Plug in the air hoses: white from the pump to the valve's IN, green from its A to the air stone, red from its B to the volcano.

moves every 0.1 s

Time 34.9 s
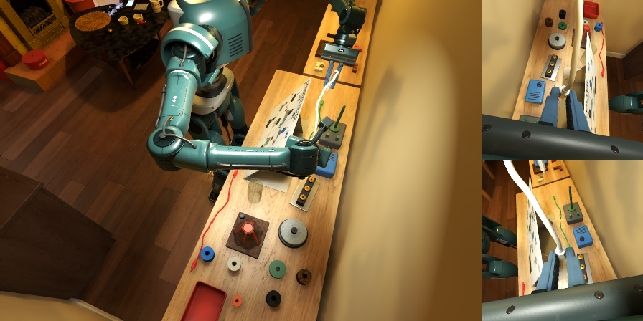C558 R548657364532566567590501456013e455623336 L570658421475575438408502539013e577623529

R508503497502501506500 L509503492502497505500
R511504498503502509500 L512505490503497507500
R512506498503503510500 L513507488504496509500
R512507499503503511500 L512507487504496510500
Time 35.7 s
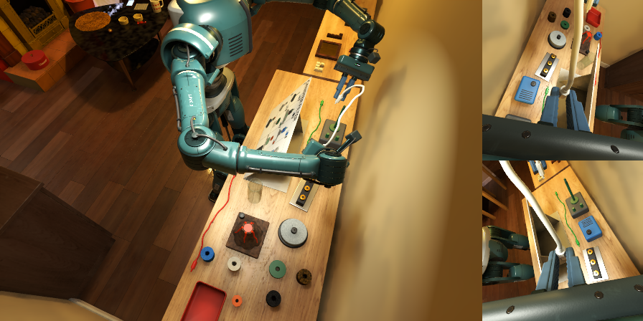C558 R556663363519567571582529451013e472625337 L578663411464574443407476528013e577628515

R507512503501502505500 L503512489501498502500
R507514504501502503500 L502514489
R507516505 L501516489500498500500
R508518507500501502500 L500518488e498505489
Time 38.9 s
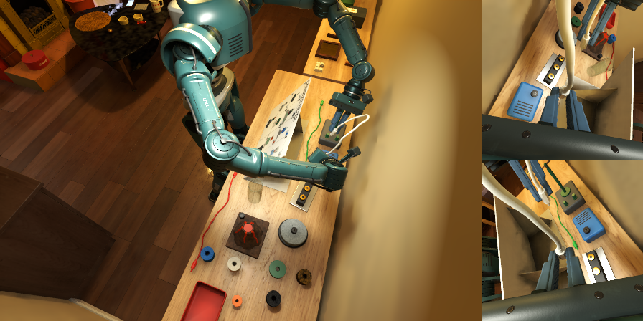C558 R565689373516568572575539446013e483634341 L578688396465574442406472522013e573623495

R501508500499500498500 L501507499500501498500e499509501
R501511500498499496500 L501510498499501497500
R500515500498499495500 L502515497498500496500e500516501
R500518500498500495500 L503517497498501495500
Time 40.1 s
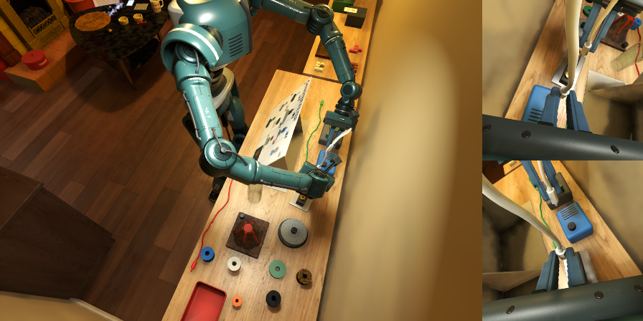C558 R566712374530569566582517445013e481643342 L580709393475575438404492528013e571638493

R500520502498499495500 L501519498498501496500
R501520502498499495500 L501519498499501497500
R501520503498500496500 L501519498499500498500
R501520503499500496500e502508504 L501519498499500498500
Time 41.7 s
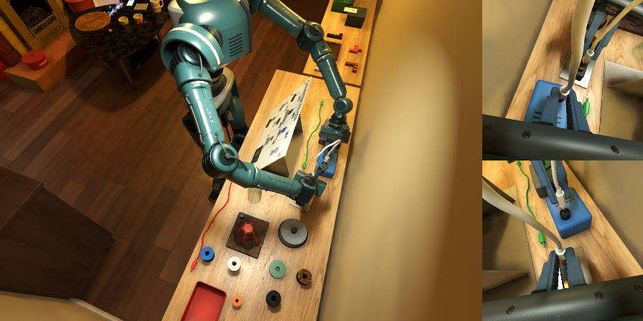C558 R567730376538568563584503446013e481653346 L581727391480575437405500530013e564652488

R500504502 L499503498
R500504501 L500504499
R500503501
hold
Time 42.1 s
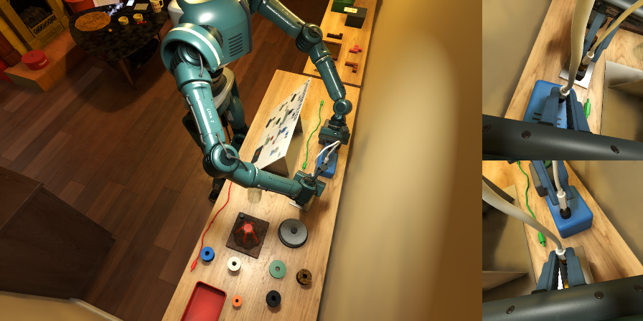C558 R567731377538568563584503446013e482654347 L581728391480575437405500530013e563653486

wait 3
L501501501
L501503501
L500503500
L499503499
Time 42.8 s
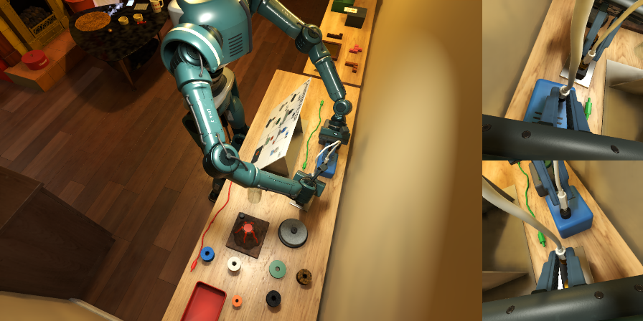C558 R567731377538568563584503446013e482654347 L581729391480575436405500530013e562654486

L500504499
L500504500
L500504500
L500505500
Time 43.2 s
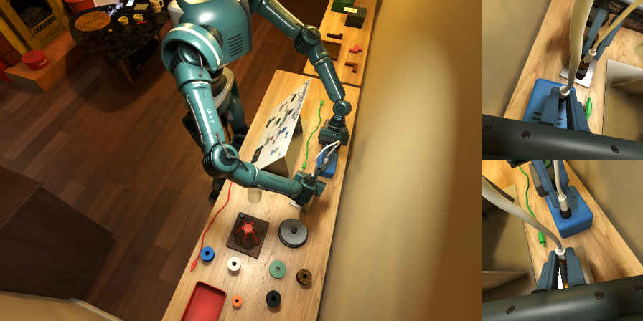C558 R567731377538568563584503446013e482654347 L581730391480574436405500530013e561655486

L500505500
L501505500
L501505500500500500500
hold
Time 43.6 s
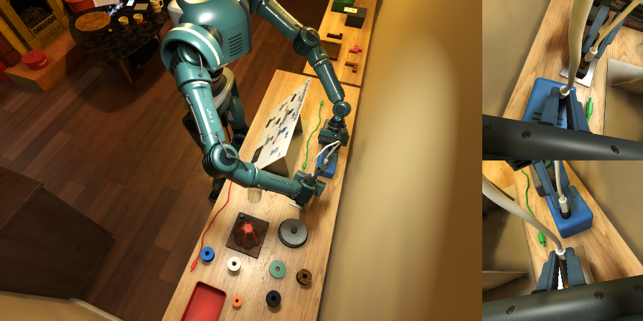C558 R567731377538568563584503446013e482654347 L581731391479574436405499530013e560656485

hold
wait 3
L501503500
L501504500
L500504500
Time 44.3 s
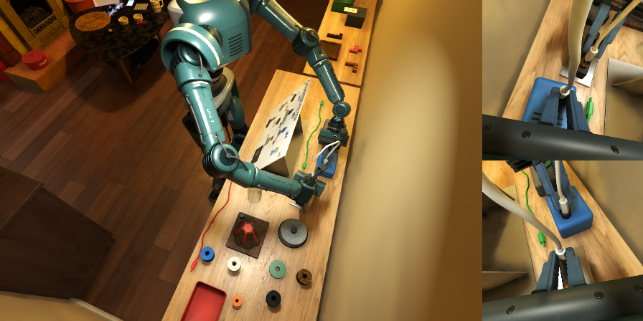C558 R567731377538568563584503446013e482654347 L581731391479574436405499530013e560656485

L500504500
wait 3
L500503500
L500502500
L500500500
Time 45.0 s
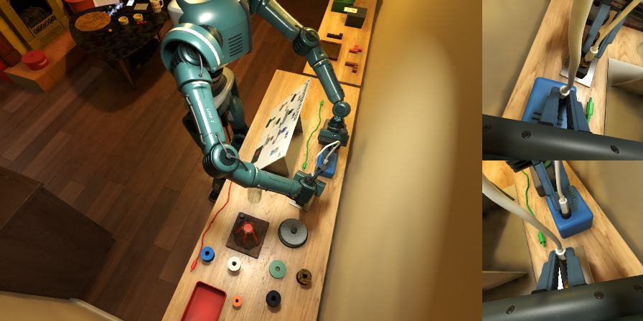C558 R567731377538568563584503446013e482654347 L581731391480574436405500530013e560656485

L500499500
L500498500
L500497500
hold
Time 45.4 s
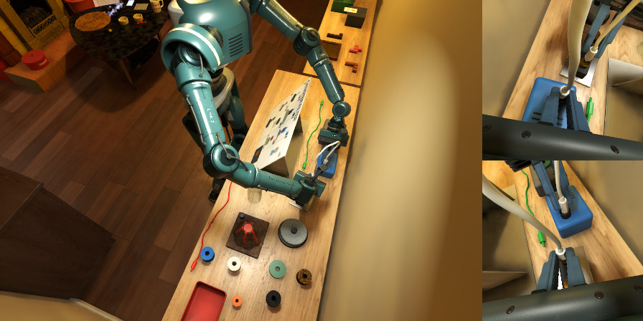C558 R567731377538568563584503446013e482654347 L581731391480575436405500530013e561656485

hold
hold
R500501500 L501499500
R501502500
R501502500 L501500500
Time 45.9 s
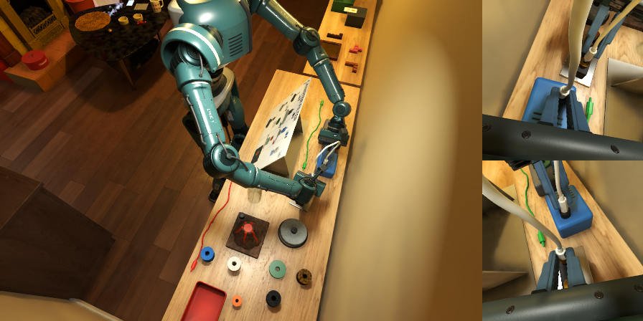C558 R567731377538568563584503446013e482654347 L581731391479574436405500530013e560656485

R500503500 L501500500500500500515
R500503500
R500504500
R500504500
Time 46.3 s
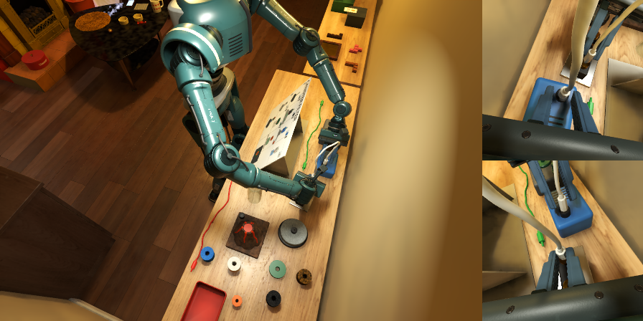C558 R567733377538568563584503446013e482655347 L581731391479574436405499530028e560656485

R500504500
R500505500500500500500
R500505500
R500505500
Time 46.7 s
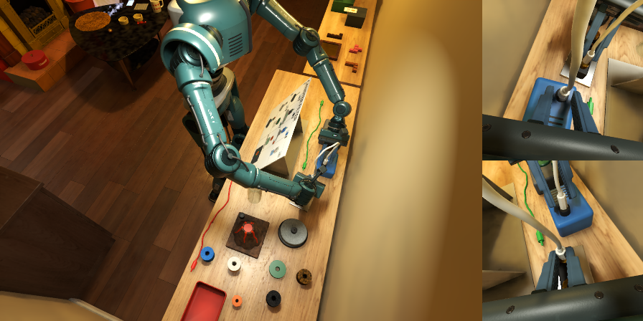C558 R567734377538567564584503447013e483656348 L581731391479574436405500530028e560656485

hold
R500504500
hold
hold
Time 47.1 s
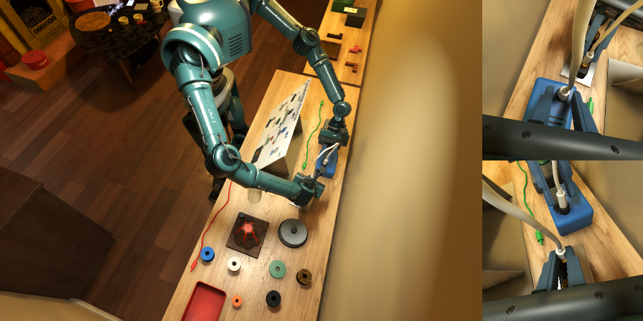C558 R567735377538567563584503446013e483657348 L581731391479574436405500530028e560656485

hold
hold
R500502500
R500503500
R500504500
hold
hold
R500504500
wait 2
R500503500
R500502500
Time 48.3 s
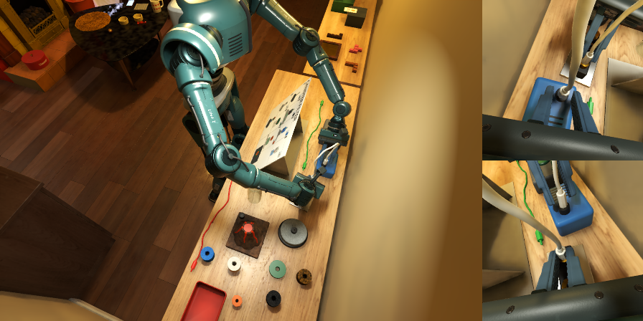C558 R567735377538567564584503447013e483657348 L581731391480574436405500530028e560656485

R500500500
R500499500
R500498500
R500497500
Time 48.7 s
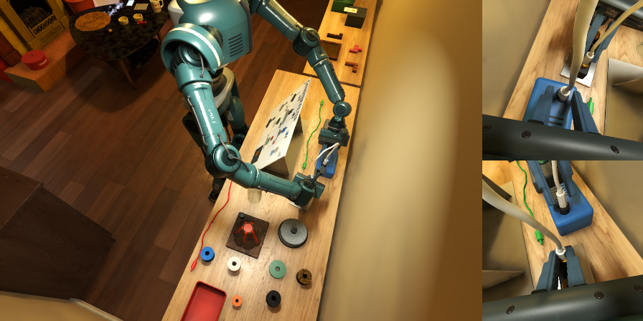C558 R567735377538568563584503446013e483657348 L581731391479574436405499530028e560656485

hold
hold
hold
hold
R500499500
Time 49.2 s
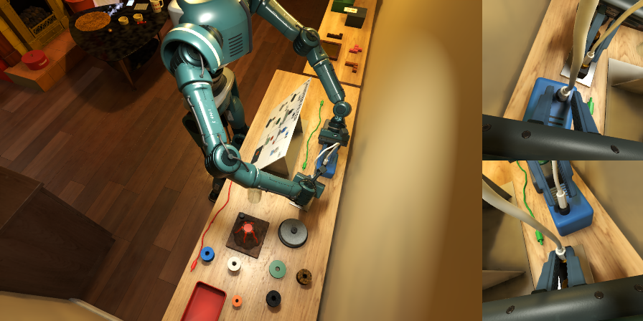C558 R567734377538568563584503446013e483656348 L581731391479574436405499530028e560656485

R500500500500500500515
hold
hold
hold
hold
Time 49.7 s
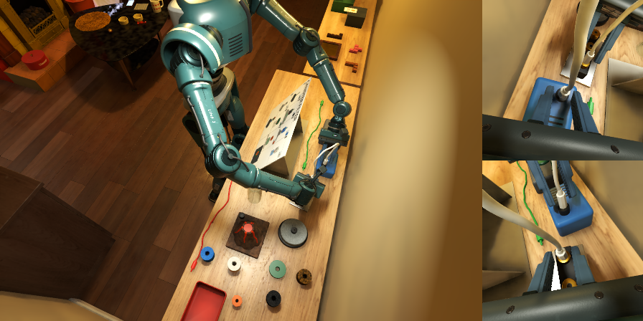C558 R567734377538568563584503446028e483656348 L581731391479574436405499530028e560656485

hold
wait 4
R500499499 L500499501
R499498497 L501498503
R497496494 L502496506e508493509
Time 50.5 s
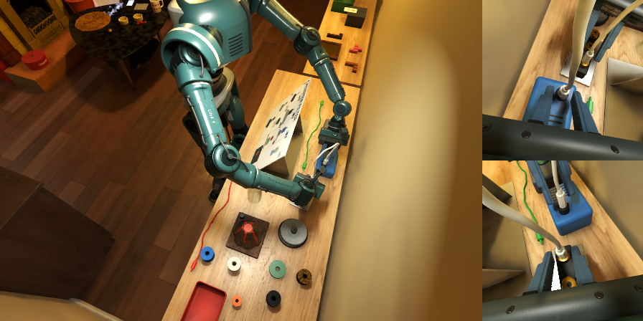C558 R567734376538568563584503446028e482656348 L581731391479574436405499530028e561655486

R496494492500500499505 L503494509
R494491490e495492494 L502490511
R493490489500500500503 L502487512
R492489489 L501481510
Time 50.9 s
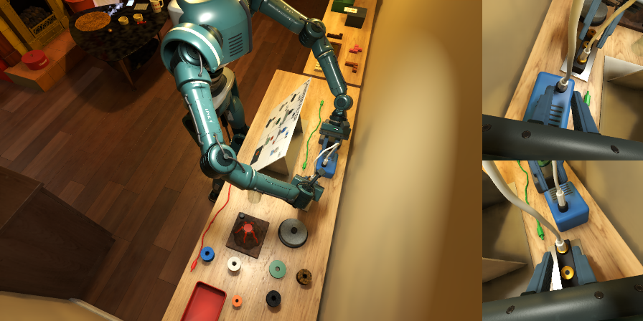C558 R564730372538568563584503446031e480653346 L582726396480574436405500530028e566651492

R492489489 L499476509
R492488488500501500500 L496469509
R491487489500502500504 L493465510e515468520
R491488490 L492464510
